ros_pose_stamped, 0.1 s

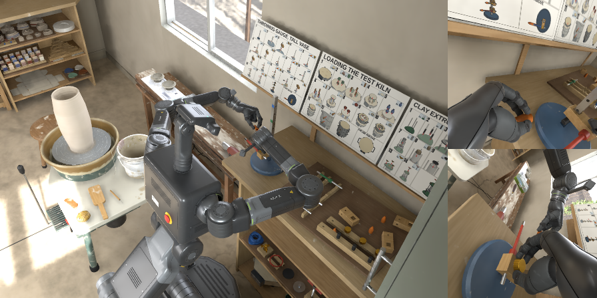R 486 73 112, 45 -8 -89, 16 99 0, 19, tips 15 32 124, 24 67 125, 6 66 125, -10 41 57, -21 41 52. L 579 231 103, -22 -78 -58, -96 28 -1, 9, tips 15 -35 124, 24 -58 125, 6 -61 126, -10 -42 59, -21 -40 54. Base. Camera -438 -893 1315, 44 60 -67, 81 -59 0
right_pose: {position: {x: 0.4864, y: 0.0733, z: 0.1122}, orientation: {x: 0.077, y: 0.969, z: -0.021, w: 0.232}}
right_gripper: {position: 0.0189}
right_thumb: {thumb_x: 0.0153, thumb_y: 0.0322, thumb_z: 0.1238}
right_index: {index_x: 0.0235, index_y: 0.0665, index_z: 0.1250}
right_middle: {middle_x: 0.0060, middle_y: 0.0658, middle_z: 0.1246}
right_ring: {ring_x: -0.0095, ring_y: 0.0405, ring_z: 0.0570}
right_little: {little_x: -0.0213, little_y: 0.0405, little_z: 0.0517}
left_pose: {position: {x: 0.5786, y: 0.2314, z: 0.1030}, orientation: {x: 0.535, y: -0.712, z: 0.276, w: 0.363}}
left_gripper: {position: 0.0089}
left_thumb: {thumb_x: 0.0153, thumb_y: -0.0353, thumb_z: 0.1244}
left_index: {index_x: 0.0238, index_y: -0.0576, index_z: 0.1249}
left_middle: {middle_x: 0.0059, middle_y: -0.0607, middle_z: 0.1256}
left_ring: {ring_x: -0.0101, ring_y: -0.0418, ring_z: 0.0594}
left_little: {little_x: -0.0214, little_y: -0.0404, little_z: 0.0537}
base: {forward: 0.0000, left: 0.0000, turn_left: 0.000}

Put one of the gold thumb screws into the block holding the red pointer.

right_pose: {position: {x: 0.4874, y: 0.0750, z: 0.1131}, orientation: {x: 0.253, y: 0.939, z: -0.060, w: 0.227}}
right_gripper: {position: 0.0038}
right_thumb: {thumb_x: 0.0161, thumb_y: 0.0405, thumb_z: 0.1216}
right_index: {index_x: 0.0227, index_y: 0.0628, index_z: 0.1241}
right_middle: {middle_x: 0.0060, middle_y: 0.0630, middle_z: 0.1244}
right_ring: {ring_x: -0.0105, ring_y: 0.0425, ring_z: 0.0560}
right_little: {little_x: -0.0209, little_y: 0.0407, little_z: 0.0514}
left_pose: {position: {x: 0.5785, y: 0.2318, z: 0.1029}, orientation: {x: 0.535, y: -0.712, z: 0.276, w: 0.363}}
left_gripper: {position: 0.0000}
left_thumb: {thumb_x: 0.0148, thumb_y: -0.0414, thumb_z: 0.1226}
left_index: {index_x: 0.0235, index_y: -0.0562, index_z: 0.1249}
left_middle: {middle_x: 0.0058, middle_y: -0.0566, middle_z: 0.1242}
left_ring: {ring_x: -0.0103, ring_y: -0.0417, ring_z: 0.0586}
left_little: {little_x: -0.0209, little_y: -0.0404, little_z: 0.0537}
